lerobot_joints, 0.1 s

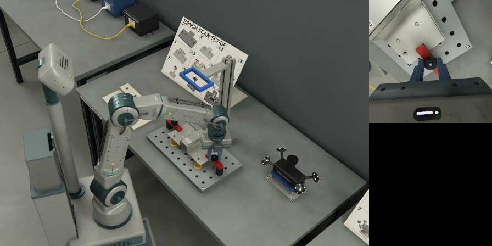R joints -25 9 -28 104 5 68 -85, 490 0 91, 0 0 -100, 99 -17 0, 28. Torso joints 271. Base. Camera 4 -1141 1504, 21 68 -70, 96 -28 2
{"j1.pos": -25.2, "j2.pos": 9.1, "j3.pos": -28.4, "j4.pos": 104.0, "j5.pos": 4.8, "j6.pos": 68.0, "j7.pos": -85.0, "grip.pos": 26, "t1.pos": 270.5, "forward.pos": 0.0, "left.pos": 0.0, "turn_left.pos": 0.0}

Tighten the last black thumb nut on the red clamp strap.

{"j1.pos": -27.4, "j2.pos": 9.4, "j3.pos": -30.9, "j4.pos": 103.8, "j5.pos": 5.3, "j6.pos": 68.2, "j7.pos": -55.9, "grip.pos": 0, "t1.pos": 270.6, "forward.pos": 0.0, "left.pos": 0.0, "turn_left.pos": 0.0}
